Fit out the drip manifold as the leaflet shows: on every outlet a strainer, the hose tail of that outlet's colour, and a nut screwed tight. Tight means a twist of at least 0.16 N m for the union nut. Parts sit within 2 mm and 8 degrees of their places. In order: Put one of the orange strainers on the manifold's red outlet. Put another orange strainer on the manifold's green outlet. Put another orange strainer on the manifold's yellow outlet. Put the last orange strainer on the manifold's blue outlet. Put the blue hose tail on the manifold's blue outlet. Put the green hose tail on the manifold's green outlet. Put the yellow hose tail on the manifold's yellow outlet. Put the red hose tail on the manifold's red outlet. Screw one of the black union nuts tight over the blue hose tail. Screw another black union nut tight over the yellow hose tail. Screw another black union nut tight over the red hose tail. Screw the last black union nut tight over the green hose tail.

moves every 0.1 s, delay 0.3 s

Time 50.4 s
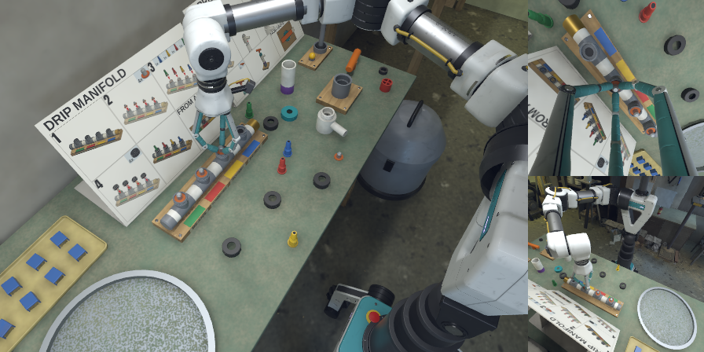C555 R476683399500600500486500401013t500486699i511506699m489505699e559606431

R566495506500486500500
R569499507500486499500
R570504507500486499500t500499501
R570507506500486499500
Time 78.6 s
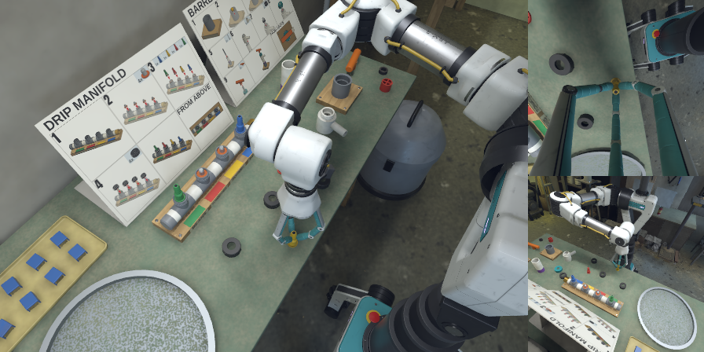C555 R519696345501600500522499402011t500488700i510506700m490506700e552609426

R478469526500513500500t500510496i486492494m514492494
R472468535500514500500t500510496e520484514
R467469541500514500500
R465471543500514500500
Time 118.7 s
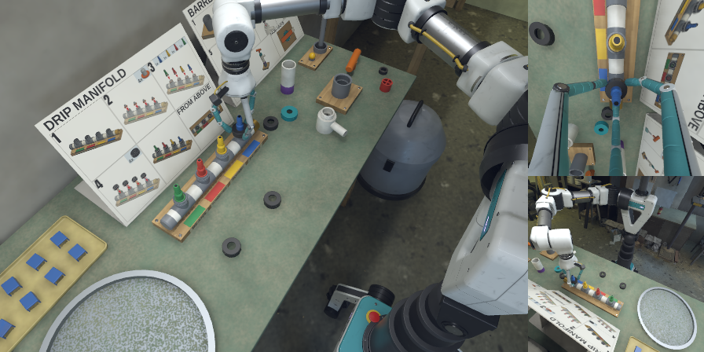C555 R487687416500600500455500589039t500474700i523513700m477513700e572612440

R500499499500571500500t500513496m519487493
R500498499501576500500i481491494
R501498499501577500500e500497500
R501498498501577500500
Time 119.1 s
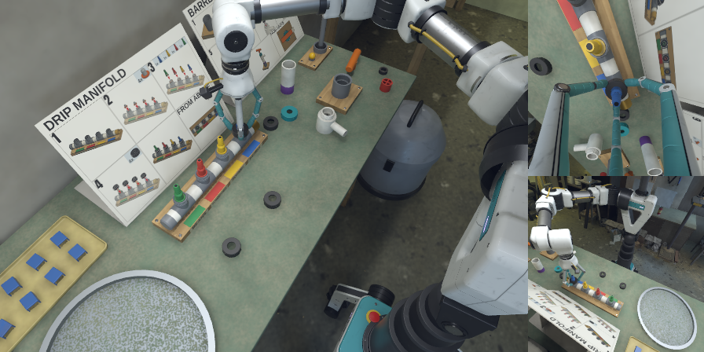C555 R487687416500600500500500600037t500476699i522512699m479514700e572612440

R501498498500577500500i481492494
R501498498500577500500t500511497i484493495m515488495
R501498498500577500500t500512496i481493494m517487494
R501498498500577500500t500513496i481492494
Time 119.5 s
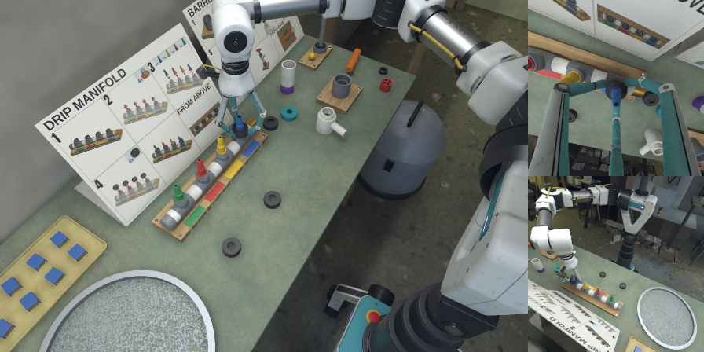C555 R487688416500600500570500572036t500476699i522512699m479513700e572611440

R501498498500577500500e501496500
R501498498500575500500
R500498498500564500500
R500498498500551500500
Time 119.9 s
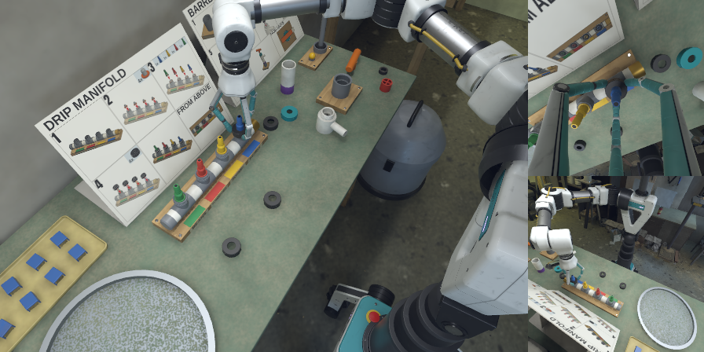C555 R487688416500600500598500480036t500476699i522512699m479513700e573611440

R500498498500542500500
R500498498501537500500
R500498498501536500500
R500498498500535500500i481494494
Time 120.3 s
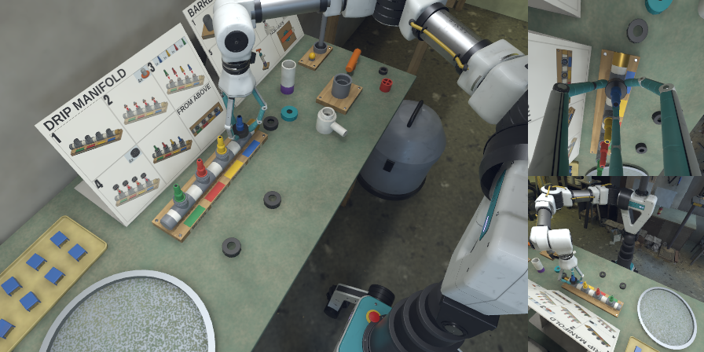C555 R487688417500600500557500418036t500476699i522512699m479512700e573610440

R500498498500535500500
R501498498500536500500i479496494m515486494
R501498498500536500500
R501498498500535500500i478498494m514484494
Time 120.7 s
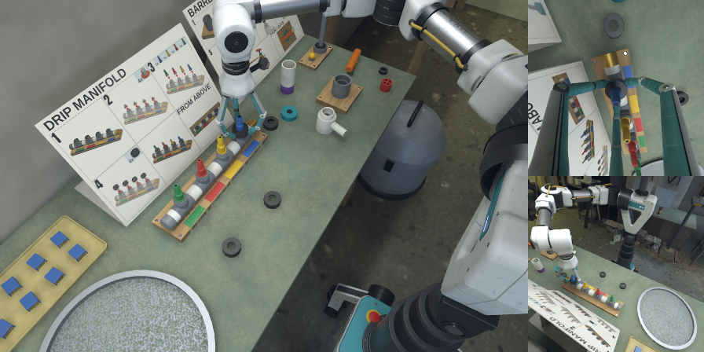C555 R487688416500600500518500402036t500476699i523510699m480514699e572609440

R501498498500528500500
R501498497500521500500i477500494m512481494
R501498498500493500500i476502494m511478494
hold
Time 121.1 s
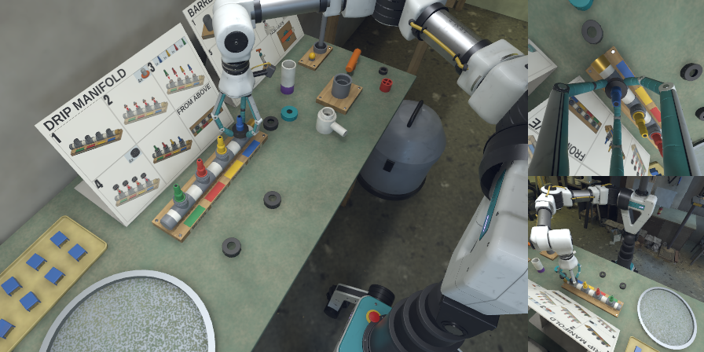C555 R487688417500600500482500402036t500476699i523509699m481515699e573610440

Ri478504495m511476493
hold
hold
R498499499501503501500i482500495
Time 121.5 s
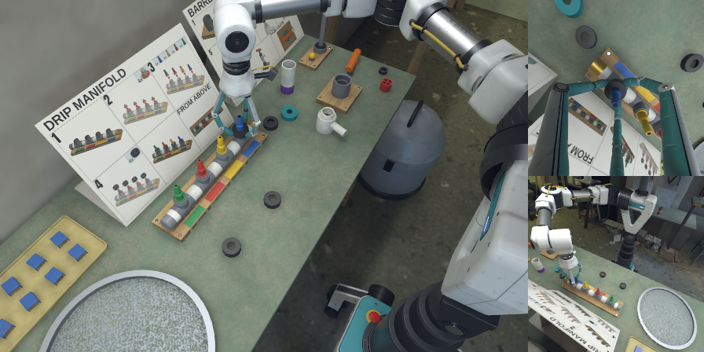C555 R487688416500600500470500405036t500475699i521509699m480516700e573610440

R498499499501506501500
R498499500501508501500
R498499500500509500500
R498499500500509500500
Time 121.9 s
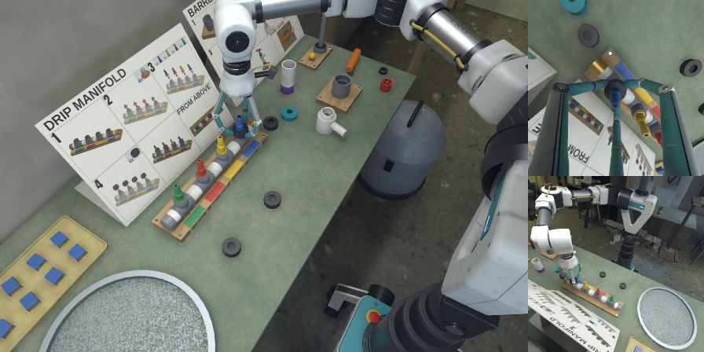C555 R487688416500600500475500403036t500475699i519511699m478515700e573610440

R498499500500509500500
R499498500500508501500
R500499499500499500500
hold
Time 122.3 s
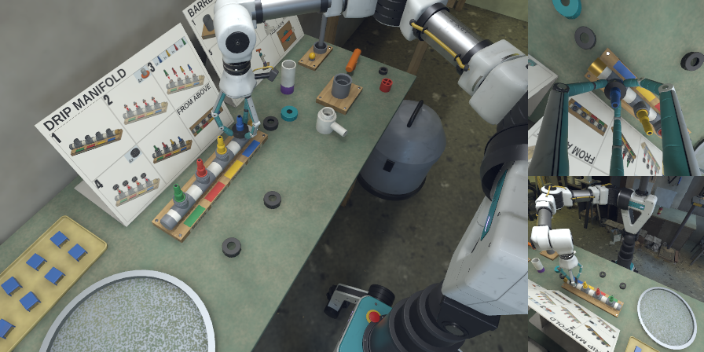C555 R487688416500600500467500406036t500475699i521510699m480516700e573610440

hold
R500499499
hold
Rt500511497i487499497m510483495
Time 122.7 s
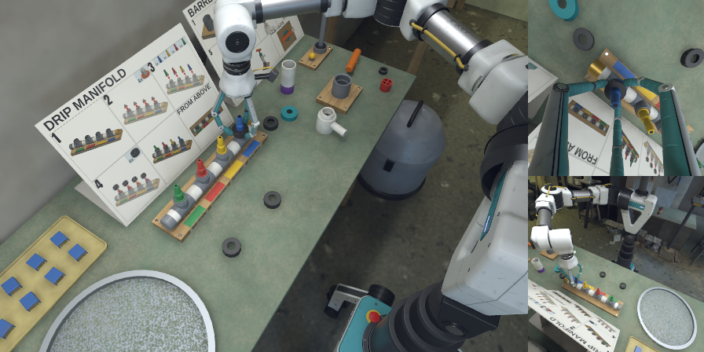C555 R487688416500600500465500406036t500475699i521510699m480516699e573610440

R500499499500499500500t500504499i495501499m503494499
R500499499500498500500t500499500i500501500m499500500
R500499499501497500500t500499500i501501500m499500500
R500498499501495501500t500498500i501501500m498500500
R500492498500487501500t500498500i502501500m498501500
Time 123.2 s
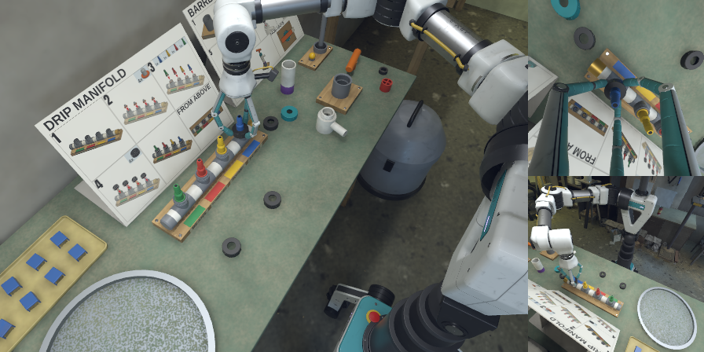C555 R487688416500600500467500406038t500474699i522510699m479516700e573610440

R500485499500476500500t500494500i505504500m495502500
R501473499500464500500t500494500i506505500m494501500
R502462499501454500500i505505500m495500500
R506450504500449500500
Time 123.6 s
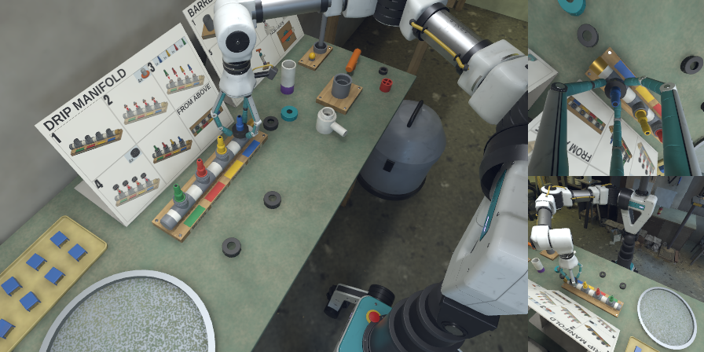C555 R487687416500600500473500404042t500472699i524511699m477517700e573610441

R513448511500446500500
R523468523500446499500
R532496532501445500500
R536524536501445500500m499499500e540514517
